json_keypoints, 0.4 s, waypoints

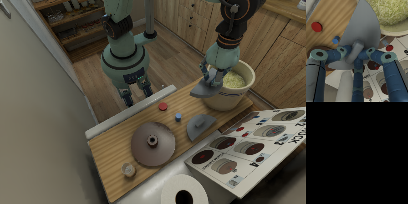R 503 171 244, 0 -1 -100, 94 35 0, 9, tips 0 -20 145, 6 7 141, -6 7 141. Base. Camera 732 -158 647, -52 20 -83, 46 88 -8
{"arm": {"points": [502.7, 172.3, 364.3, 488.9, 166.2, 244.3, 516.3, 176.6, 244.2], "thumb": [0.0, -19.5, 145.3], "index": [6.0, 7.0, 141.2], "middle": [-5.9, 7.0, 141.2]}, "base": [0.0, 0.0, 0.000]}

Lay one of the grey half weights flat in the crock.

{"arm": {"points": [515.7, 315.3, 352.1, 505.6, 314.4, 232.1, 525.5, 316.1, 232.1], "thumb": [0.0, -1.9, 135.9], "index": [-5.9, -3.6, 132.0], "middle": [6.0, -3.6, 132.0]}, "base": [0.1, 0.2, 0.000]}
